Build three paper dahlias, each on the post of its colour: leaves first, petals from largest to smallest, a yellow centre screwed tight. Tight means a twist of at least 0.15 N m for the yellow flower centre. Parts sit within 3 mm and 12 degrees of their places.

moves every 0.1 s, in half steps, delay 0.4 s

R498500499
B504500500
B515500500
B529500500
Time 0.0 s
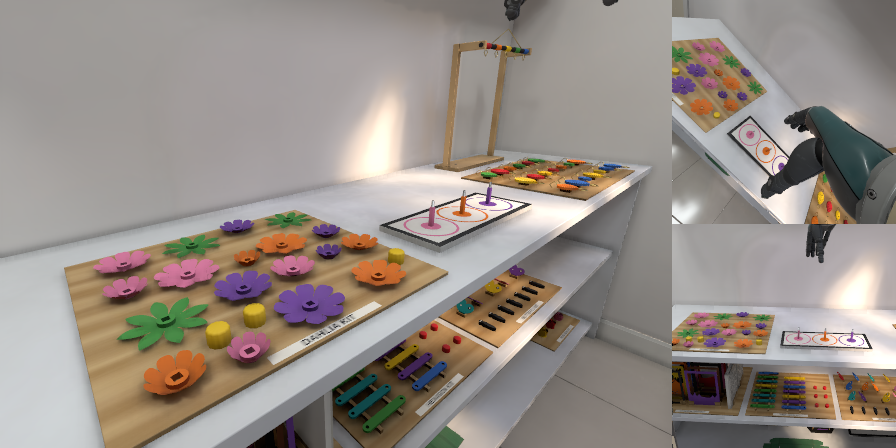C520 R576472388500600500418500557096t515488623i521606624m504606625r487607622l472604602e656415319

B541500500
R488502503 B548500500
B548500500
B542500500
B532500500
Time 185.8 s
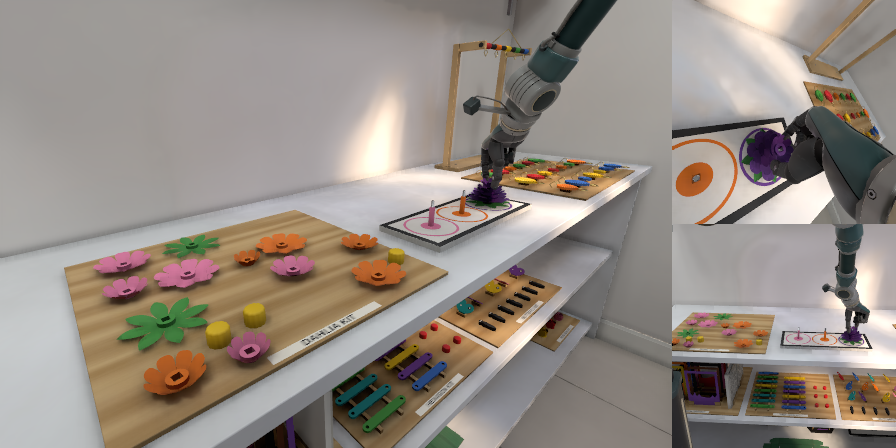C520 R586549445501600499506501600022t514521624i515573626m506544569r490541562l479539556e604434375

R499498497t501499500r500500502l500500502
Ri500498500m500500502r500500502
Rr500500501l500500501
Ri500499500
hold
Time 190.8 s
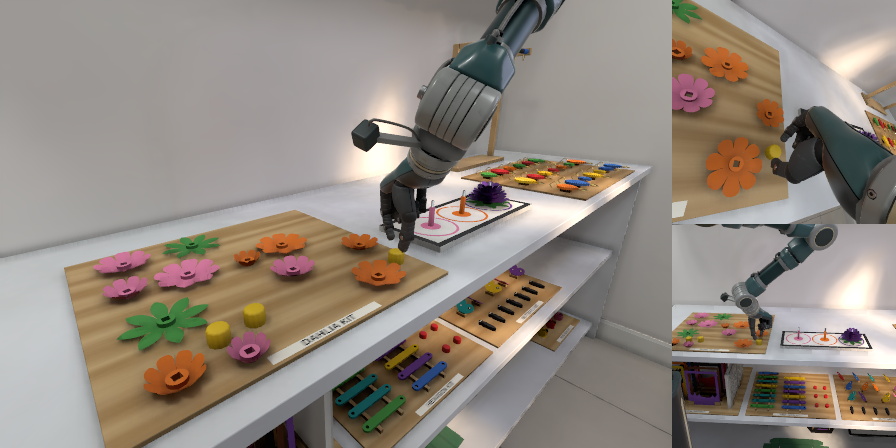C520 R521554373500600500474500597016t515525623i516568625m506544573r490540565l478539559e576452387

R501510498
R499508497
R499508497
R501508498
hold
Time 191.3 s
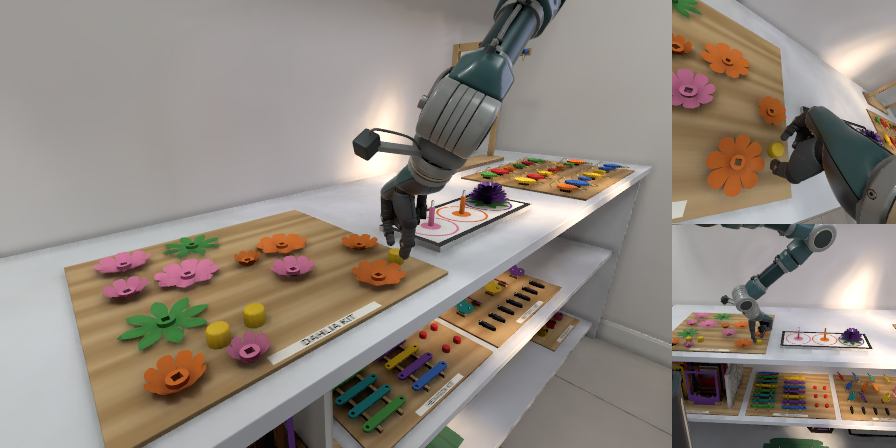C520 R521557373500600500474500597021t515522624i515572626m506544574r490540566l478539560e575454387

R502502496
R502502496
R501502498
hold
R499500497
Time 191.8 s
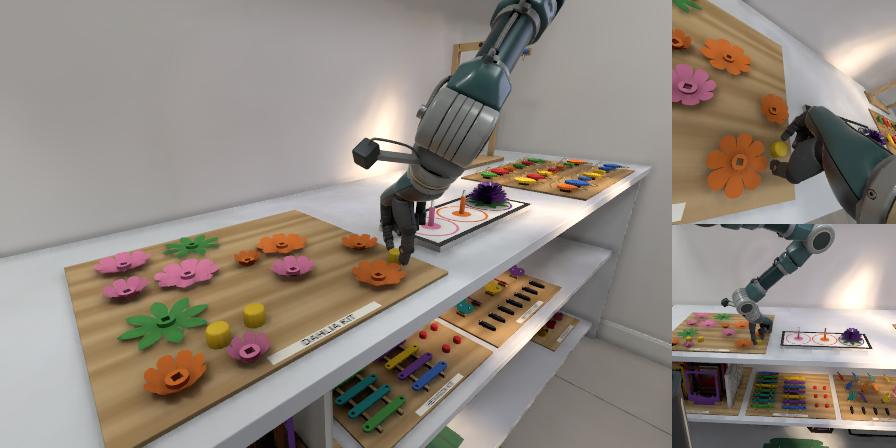C520 R521559373500600500474500597021t515522624i515572626m506544574r490540566l478539560e574455387

hold
hold
hold
hold
hold
R502500496
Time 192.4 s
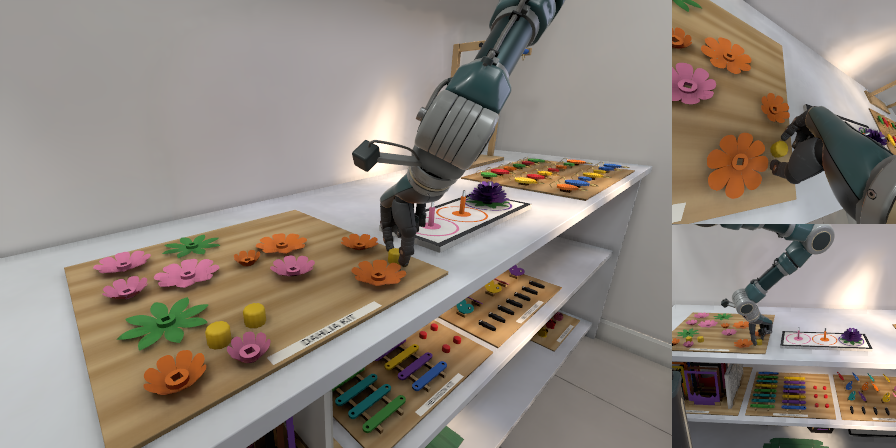C520 R521560373500600500474500597021t515522624i515572626m506544574r490540566l478539560e574455387

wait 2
R501498498
hold
R500498500t500506500i500495500
hold
R500500500t500506500i500494500
R500500500t500505500i500494500
Rt500504500i500494500
Rt500501499i500498499
Rt500505498i501494498m500500499r500500499l501500499
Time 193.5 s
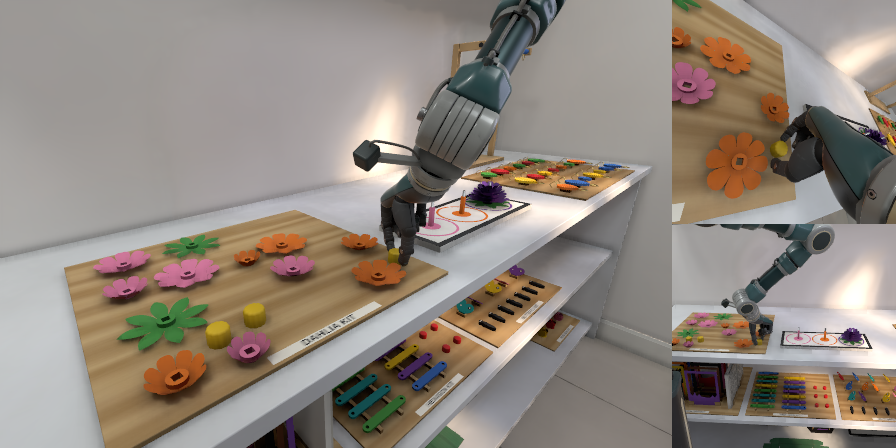C520 R521560373500600500474500597015t515526624i515568626m506544574r490540566l478539560e574455387

Rt500509497i501491497m500500497r500500497l501500497
Ri501492498
Rt501509498m500500497r500500497
Rm500500497r499500497l500500498
Rm500500497l500500498
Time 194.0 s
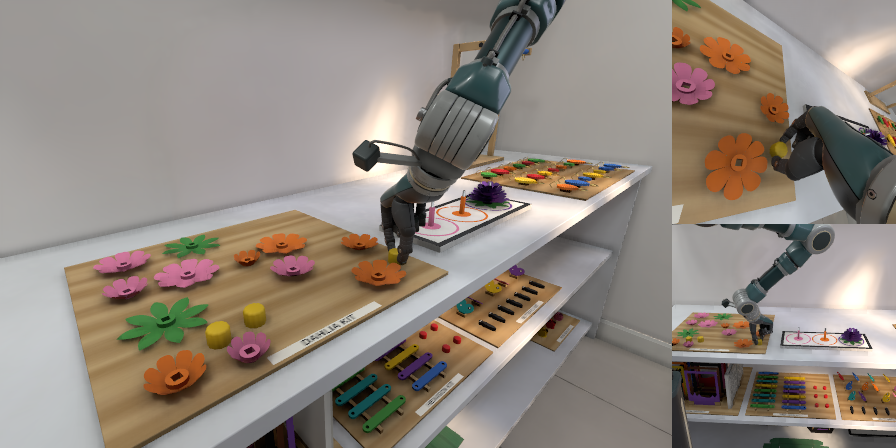C520 R521560374500600500474500597012t515528624i515564625m506544574r490540565l479539559e574455387

Rm500500497r500500497l501501498
Rm500500497r500501497l501501498
R501496498
R501494498m500500497r500501497l500500498
R501492498
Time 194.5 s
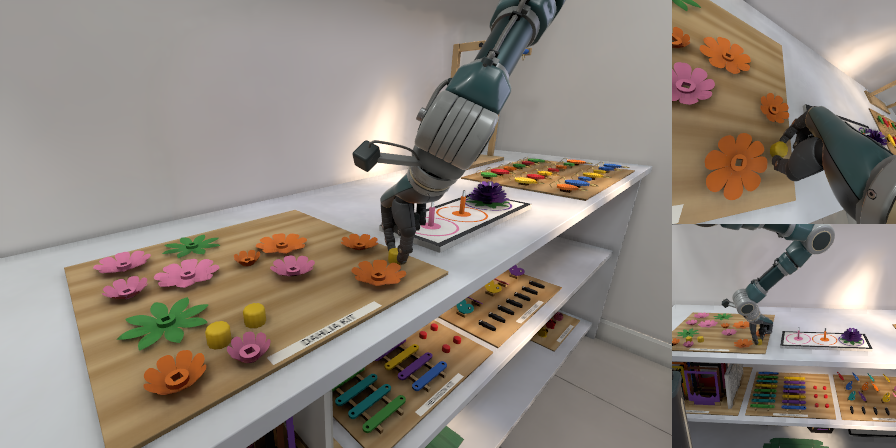C520 R521560374500600500474500597011t515529624i515564625m506544569r490540561l479540555e574455387

R501486498m500500497r500501498l500500498
R499476497
R501466498
R505460504m500501499r499502499l500501499
R519458517
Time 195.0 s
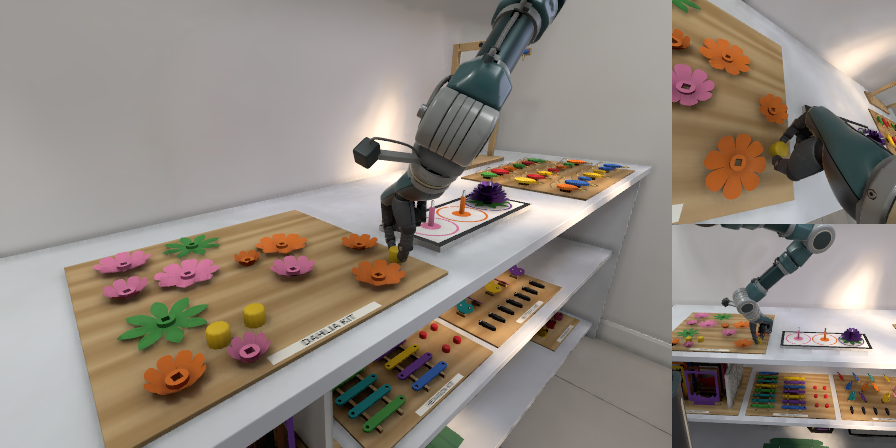C520 R521558374500600500474500597011t515529624i515564625m507544565r490541557l479540552e575454386

R535456535
R548456550500502500500
R556462556
R560470562502502501500
R563476566502502501500
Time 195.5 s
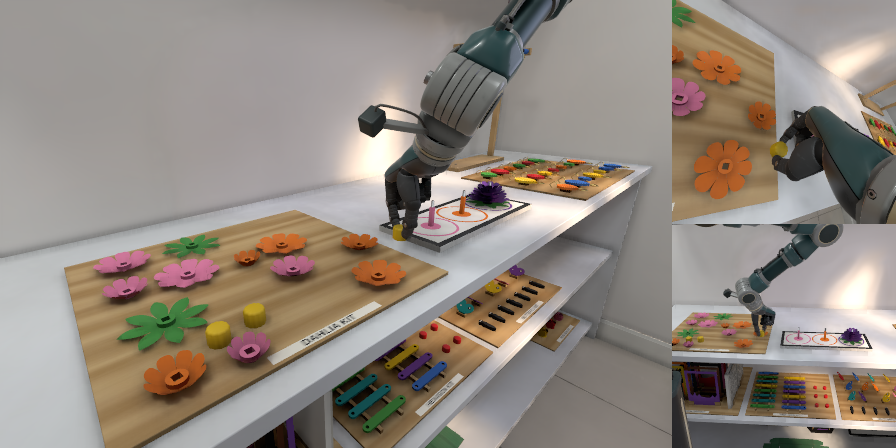C520 R525548378500600500474500597011t515529624i515564625m507545563r490543556l478542551e586446384

R564482568500502500500
R564490568500504500500
R564496568
R564498568
R564498568502502501500
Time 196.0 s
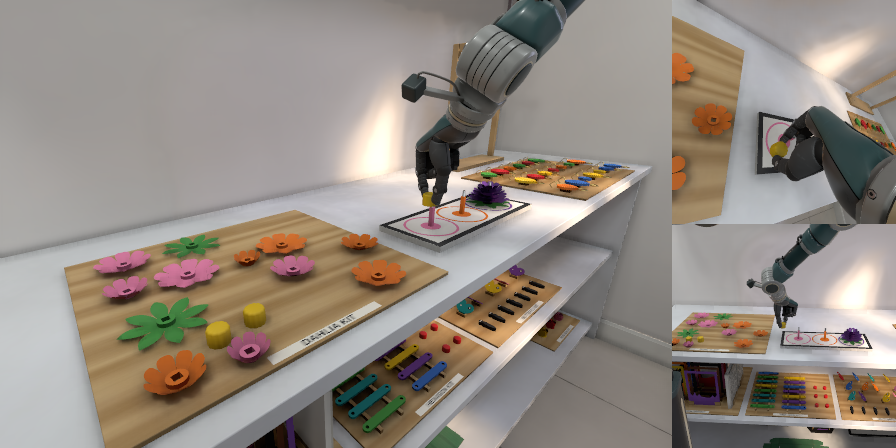C520 R541541395500600500476500597011t515529624i515564625m507545563r490543556l478542551e606434373

R564498568
R564500568501504498500e511496490
R563500570
R562500567
R563500566500502500500
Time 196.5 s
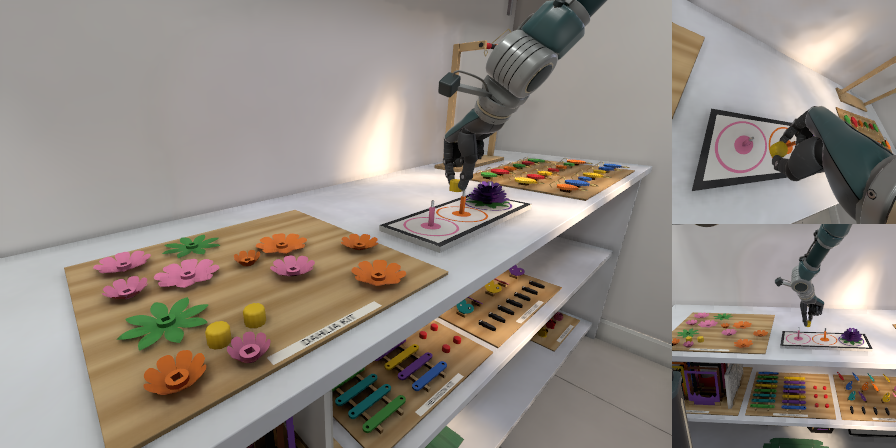C520 R558540414499600500478500598011t515529624i515564625m507545563r490543556l478542551e612428367

R559498564
R551500556502502501500
R544502548502504501500
R538504543
R531506534
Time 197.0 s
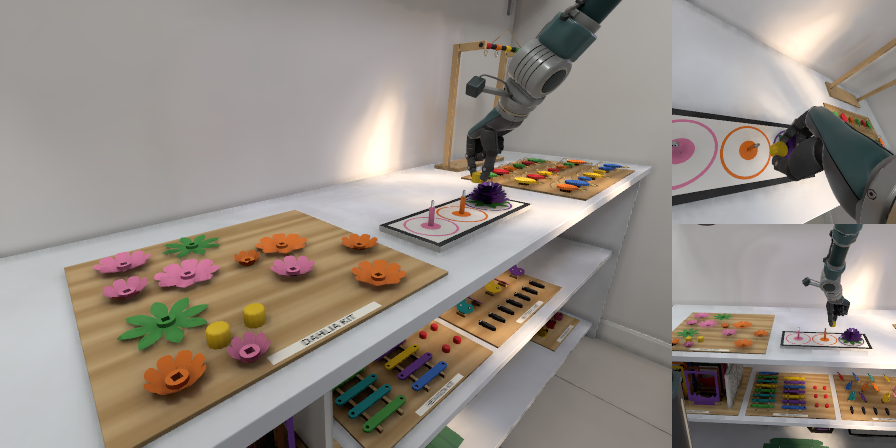C520 R574541430500600500480500598011t515529624i515564625m507545563r490543556l478542551e613427366

R525506527
R518504519
R510502511
R505500504501502498500
hold
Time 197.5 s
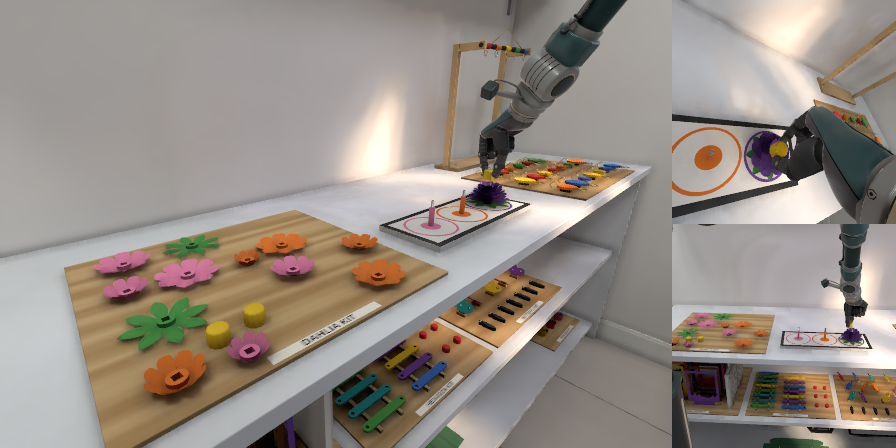C520 R585542442499600500482500598011t515529624i515564625m507545563r490543556l478542551e609429370

hold
hold
R501496498498500499500
R498498499497500497500
R496502500495500496500
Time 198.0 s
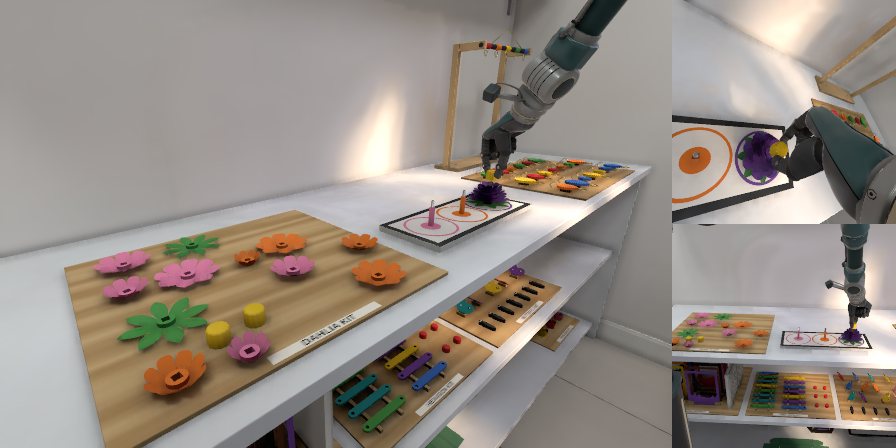C520 R587543445500600500482500598011t515529624i515564625m507545563r490543556l478542551e608431371

R494504499t502508498
R498504499498500499500
R499504497
R500504496
R497502497
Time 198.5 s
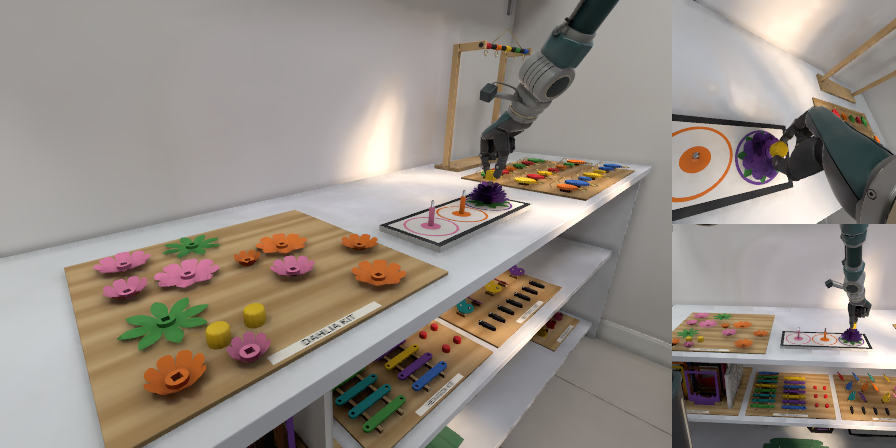C520 R587544445502600498483503598011t515529624i515564625m507545563r490543556l478542551e605430373

R499502497
hold
R500502496
R500502496
R499502497
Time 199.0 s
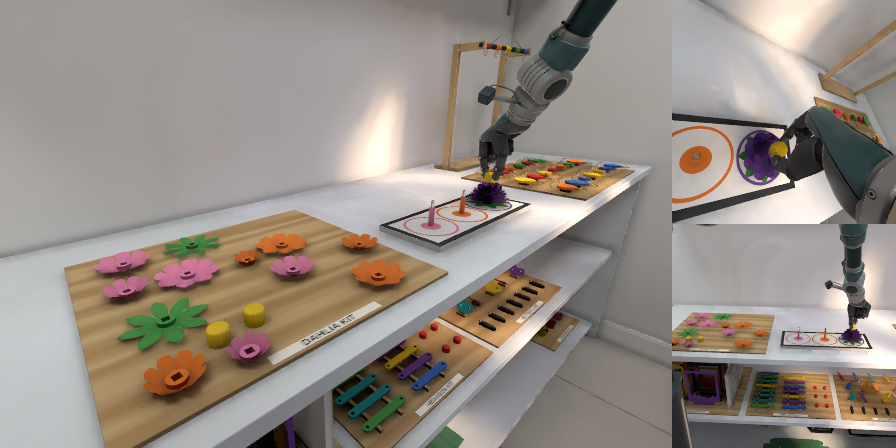C520 R587545445502600497482503598011t516529624i515564625m507545563r490543556l478542551e604430374

R501502498
R499502497
R499502497
hold
R499500497
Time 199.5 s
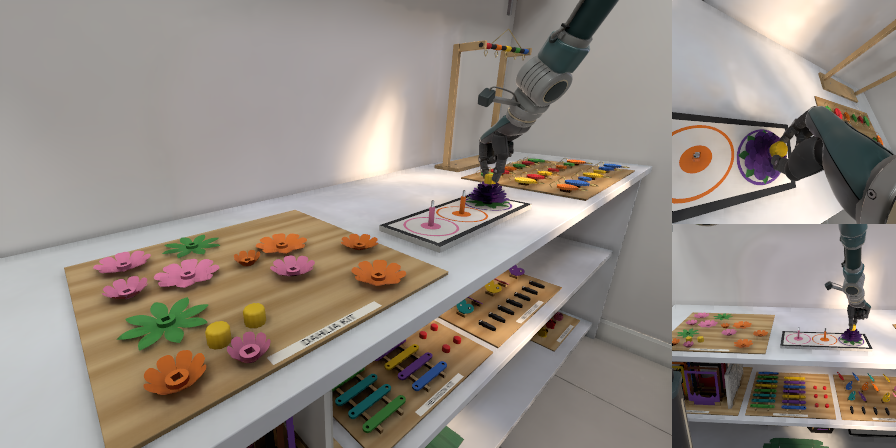C520 R587546445502600497482503598011t516529624i515564625m507545563r490543556l478542551e604431374

R499502497
R499502497
R499502497
Rt500508498
R499498497
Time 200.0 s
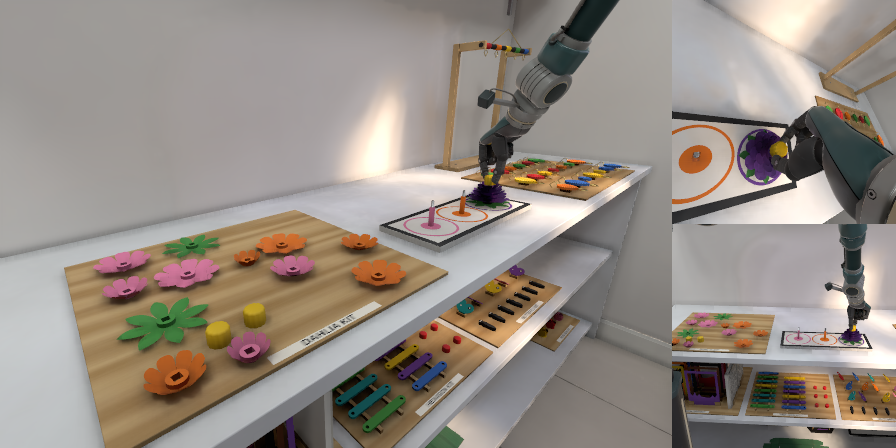C520 R587547445502600497482503598011t516529624i515564625m507545563r490543556l478542551e604432374

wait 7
R499500497
R499500497502500501500
R500500496
R499502497
hold
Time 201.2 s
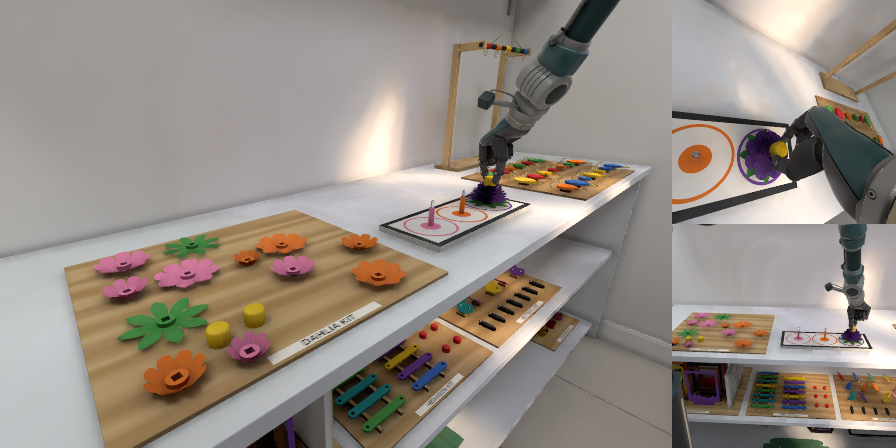C520 R587547445502600497482503598011t516529624i515564625m507545563r490543556l478542551e604432374

R499496497
hold
hold
hold
hold
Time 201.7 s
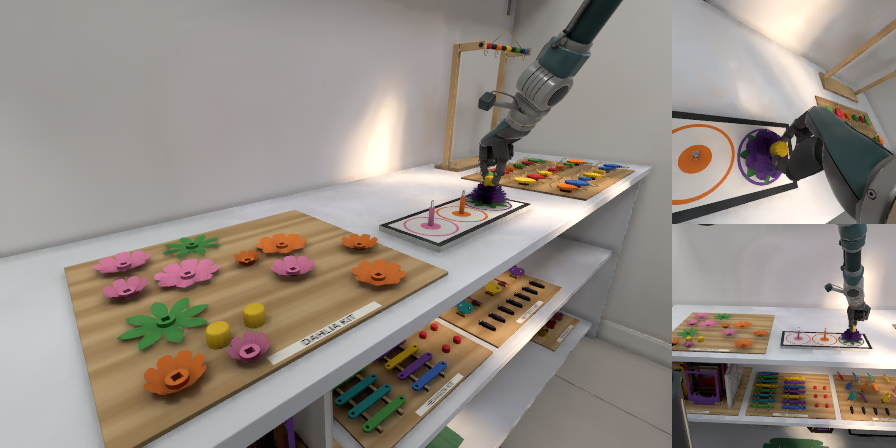C520 R587547445501600498482502598011t516529624i515565625m507545563r490543556l478542551e605433374

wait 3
Rt499507499i501491498
R497498497
hold
R499498497
Rt501508498i501492498m500500501
Rt500499500i500501500m500500502r500499501l500500501
Rt499495500i500505500m500500503r500499502l500499502
Rt496496500i504504500r500499503
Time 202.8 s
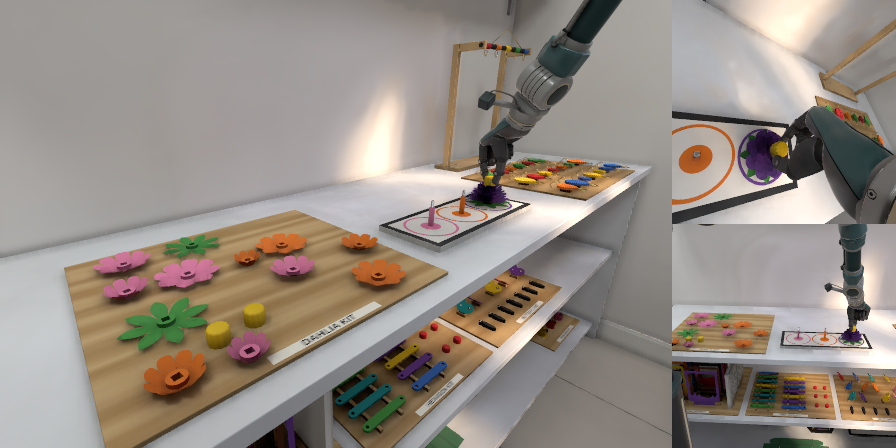C520 R587547445501600498483502598011t515529624i515565626m507545563r490543556l478542551e605432374

R498498499502500501500t490499500i510500500m500500502l501499502
Rt486504500i514495500m500500502r500500502l501500502
Rt486507500i512493500
Rt493508500i506492500m500500502r500500501
Rt502510500i499491499r500500501l500500501
Rt508511499i495490498
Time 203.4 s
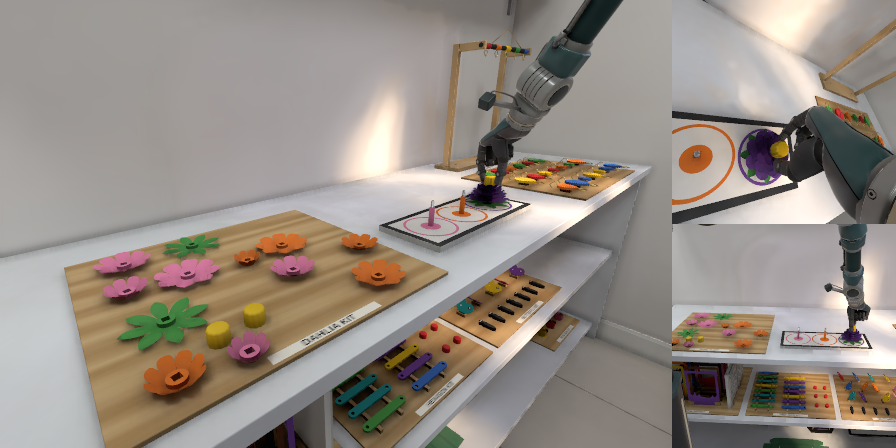C520 R586547445501600499482501598016t508526624i522568626m507545566r490542558l478540553e605433374

Rt510507500i495492498r500500501
Rm500500501
Rt509505500i495494498
Rt509505498i494494497l501500501
Rt510505498i494495497
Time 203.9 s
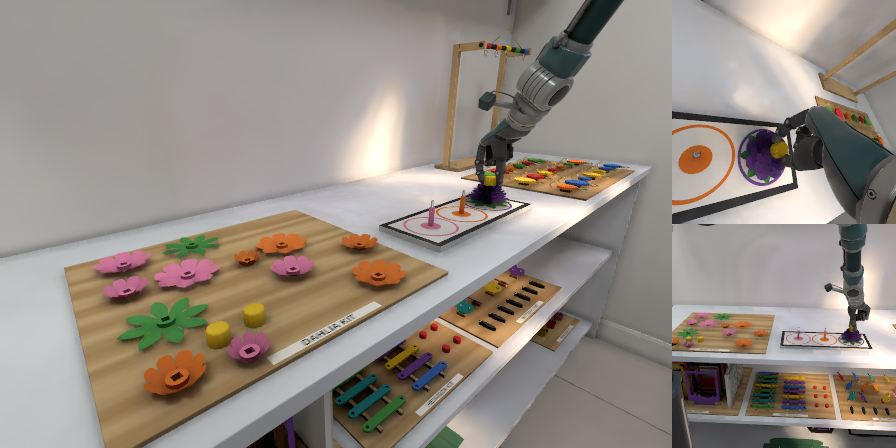C520 R586547445501600499482501598001t500536624i529558626m507545568r490542560l478541555e605433373

Rt511506498i494494497
Rt511507497i494494497
Rt510509497i494493497
Rt509510497
Rt504500500i497501500r500500501
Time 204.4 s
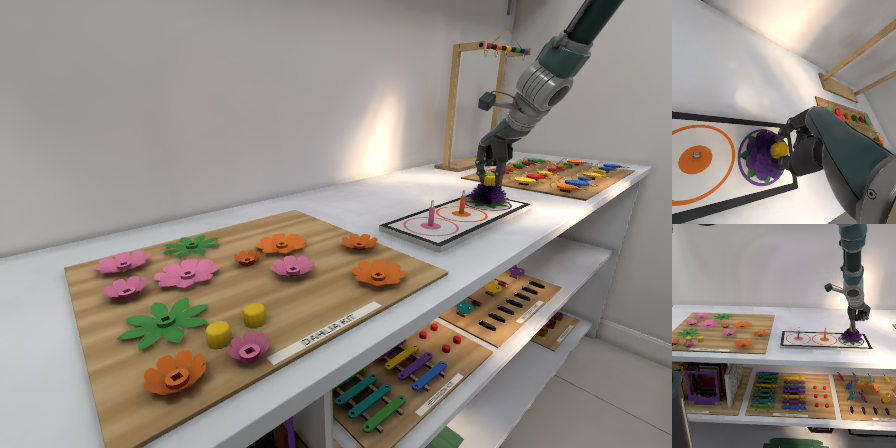C520 R586547445501600499482501598007t506531625i523562626m507545569r490542561l479540556e605433373

Rt502498500i498503500
Rt501495500i499505500
Rt498497500i501504500
Rt492499500i507501500
Rt487504500i513497500
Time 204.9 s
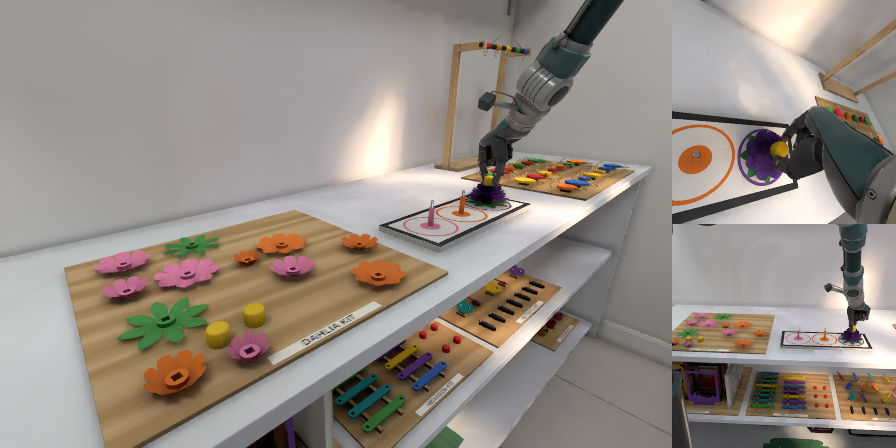C520 R586547445501600499482501598012t514528625i516565626m507545569r490542561l479540556e605433373

Rt486507500i514493500
Rt491508500i509492500
Rt499509499i502492499
Rt506511499i496490498
Rt509511499i494490498
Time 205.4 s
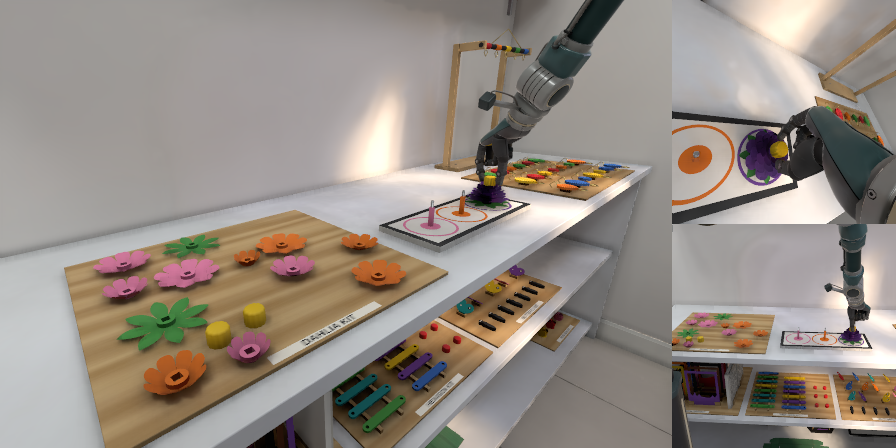C520 R586547445501600499482501598014t504527625i525567626m507545569r490542562l479540556e605433373

Rt509505500i495493499
Ri495494498
Rt509504499i495494497
Rt510505498i494494497
Rt511506498i494494497
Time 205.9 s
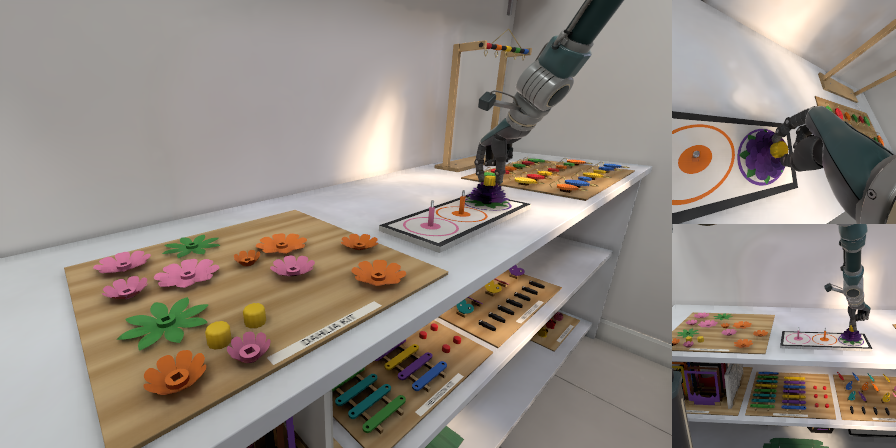C520 R586547445501600499482501598001t501536625i528559626m507545569r490542562l479540556e605433373

Rt511506498i494494497
Rt511508497i494493497
Rt510509497i495492497
hold
Rt503499500i497502500
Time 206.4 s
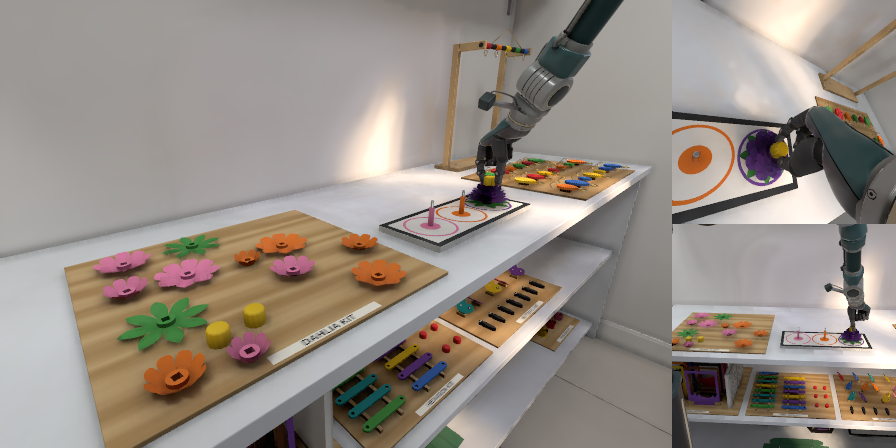C520 R586547445501600499482501598008t507531625i522563626m507545569r490542562l479540556e605433373

Rt502496500i499505500
Rt500496500i500505500
Rt495498500i505503500
Rt489502500i511498500
Rt485506500i514494500
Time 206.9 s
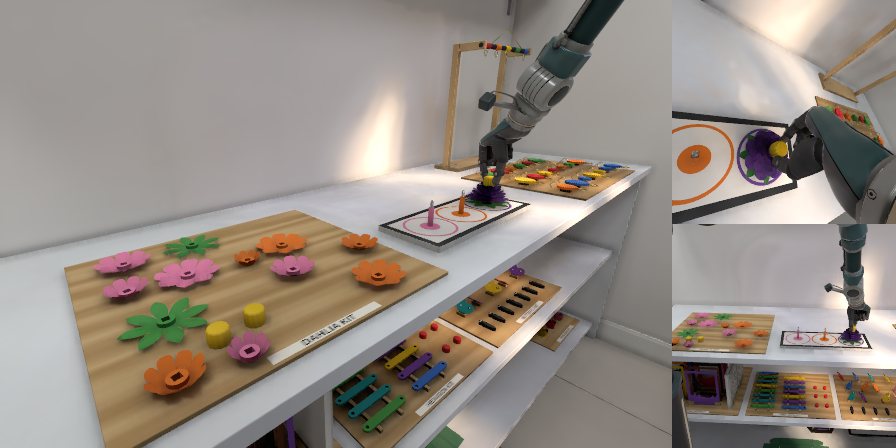C520 R586547445501600499482501598012t514528624i515566625m507545569r490542562l479540556e605433373

Rt488507500i512493500
Rt495508500i504492500
Rt504510499i498491499
Rt509511499i494489498
Rt509506500
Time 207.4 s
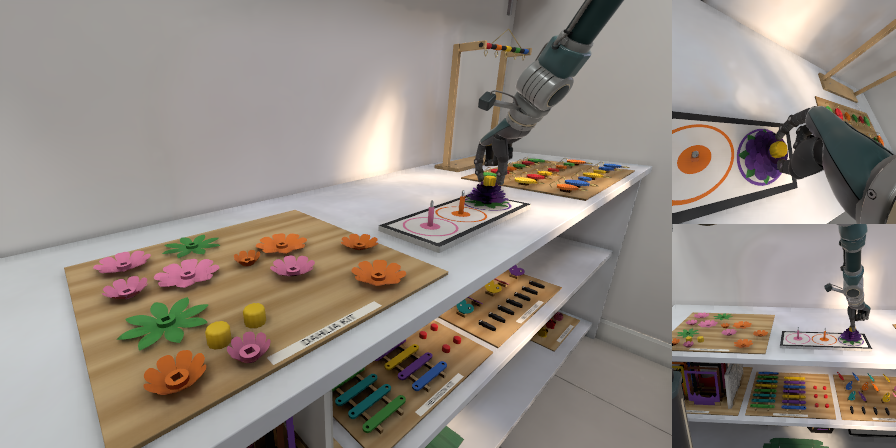C520 R586547445501600499482501598010t499530625i530564626m507545569r490542562l479540556e605433373

Rt508505500i495493498
Rt509505499i495494497
Rt509505498i494494497
Rt510505498i494494497
Rt511506498i494493497
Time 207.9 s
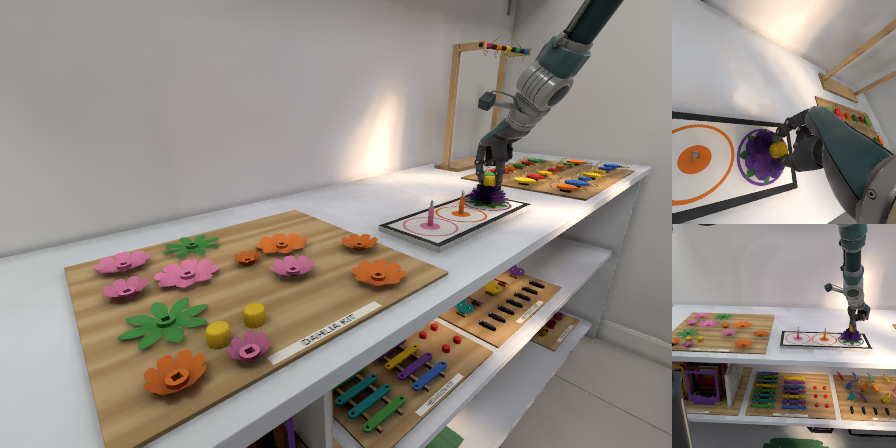C520 R586547445501600499482501598002t502535625i528559626m507545569r490542562l479540556e605433373

Rt511507498i494493497
Rt510508497i494492497
Rt509509497
Rt504499500i497501500
Rt502497500i499504500
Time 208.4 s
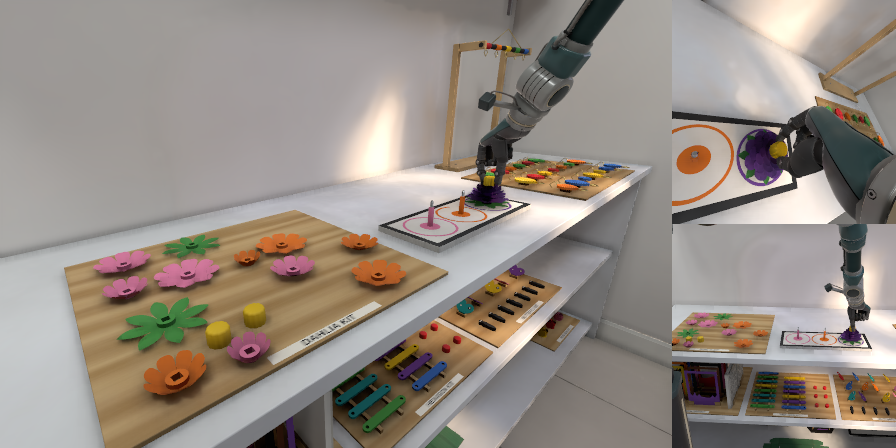C520 R587547445501600499482501598009t509531625i521563626m507545569r490542562l479540556e605433373

Rt500496500i499506500
Rt497497500i502504500
Rt491500500i508501500
Rt486504500i513496500
Rt486508500i514493500
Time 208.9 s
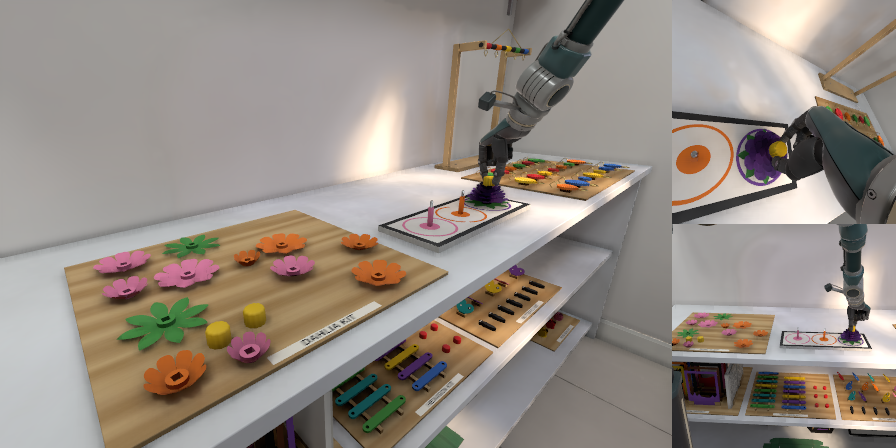C520 R586547445501600499482501598015t514527625i515567625m507545569r490542562l479540556e605433373

Rt492508500i508492500
Rt501509499i501491499
Rt508511499i495490498
Rt509510498i494490497
Rt508505500i495493498
